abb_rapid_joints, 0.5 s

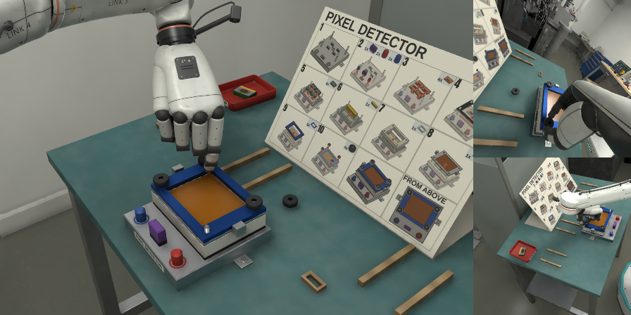R joints -11 23 79 -74 132 87, 577 -11 95, 0 0 -100, -57 -82 0, 11, tips 21 44 176, 22 88 179, 9 63 90, -14 61 80, -31 59 73. Torso joints 355. Base. Camera 68 -517 611, 61 52 -59, 64 -77 -2
MoveAbsJ [-10.8,23.1,79.0,-73.7,131.6,86.9], vmax, fine, tool0;
g_MoveTo 10.8;
Set_thumb [21.0,43.7,176.4];
Set_index [22.3,88.2,178.6];
Set_middle [9.5,63.4,90.0];
Set_ring [-14.0,60.6,80.4];
Set_little [-30.8,58.7,73.0];
Set_torso [354.9];
Set_base [0.0,0.0,0.0];

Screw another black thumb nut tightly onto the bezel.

MoveAbsJ [-10.8,23.1,79.1,-73.5,131.5,87.0], vmax, fine, tool0;
g_MoveTo 16.0;
Set_thumb [20.8,39.3,176.6];
Set_index [21.3,91.6,178.6];
Set_middle [9.4,63.2,91.4];
Set_ring [-14.1,60.4,81.1];
Set_little [-30.1,58.4,73.9];
Set_base [0.1,0.1,0.0];
